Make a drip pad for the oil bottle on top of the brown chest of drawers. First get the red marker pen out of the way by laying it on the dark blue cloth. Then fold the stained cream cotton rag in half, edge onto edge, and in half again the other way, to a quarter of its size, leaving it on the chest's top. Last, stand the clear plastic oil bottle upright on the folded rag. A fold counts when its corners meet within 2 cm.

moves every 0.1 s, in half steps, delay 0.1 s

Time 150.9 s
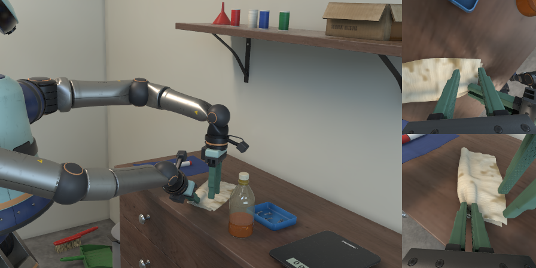C516 R502644570533562572591500459004e435595476 L516637563500600498462498407034e457570604

hold
L498512503500508500500
L495522504502518501500
L495526504502520501500
L496522502501518498500
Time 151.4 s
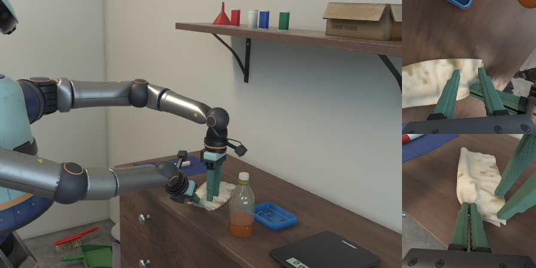C516 R502644570533562572591500459004e435595476 L515641564499600499453499412034e456571604

L498520503501510498500
L499518502
L500518500
L500516500
hold
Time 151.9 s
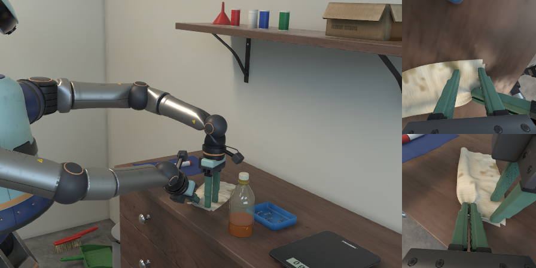C516 R502644570533562572591500459004e435595476 L514645564500600500449500414034e456573604

L502504501
hold
hold
L502506501
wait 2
L502506501500500500490
L502506501500500500490
L502506501499500502490
L502506501499500502490
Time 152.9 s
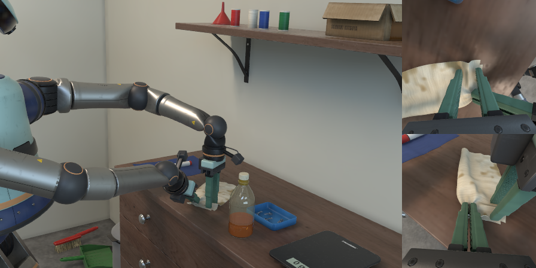C516 R502644570533562572591500459004e435595476 L515645564500600500449500414024e456573604

L500506500500500500490
L500506500500500500492
L500506500499500502493
hold
L500508500501500503495
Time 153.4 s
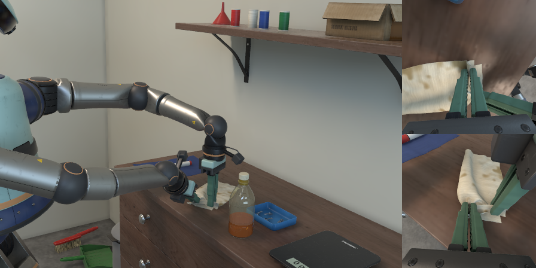C516 R502644570533562572591500459004e435595476 L515645564500600500449500414005e456573604

hold
L500508500500500500500
hold
hold
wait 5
R500498496 L502494501
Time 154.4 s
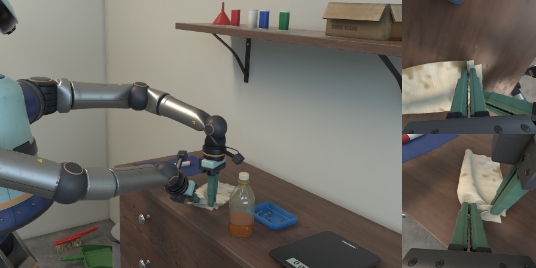C516 R502644570533562572591500459004e435595476 L515645564500600500449500414003e456573604

R502480497 L502480501
R504462498 L505464498
R504452498 L505454496e505474496
R505454496 L506456494
R505460496 L505462496
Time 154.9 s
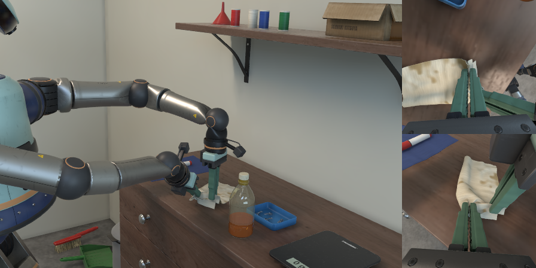C516 R503637569532563571591500458003e437590473 L515638564500600500449500414003e456570604

R501476498 L504478498
hold
L500500500
hold
hold
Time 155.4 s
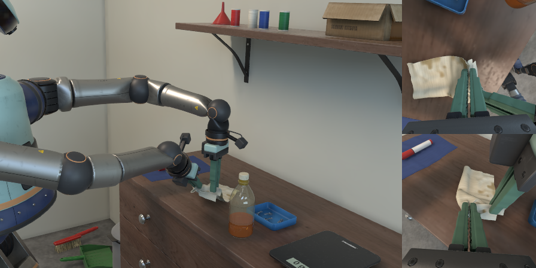C516 R504632569532563571591500458003e439587472 L516633563500600500449500414003e457568603

R502486497500496496500 L503486499500494500500
R505470491499492493500 L506472497500484500500
R506458485499490490500 L507460495500478500500
R506454485498486487500 L506456494500474500500
R508448482498484487500 L508452493500470500500
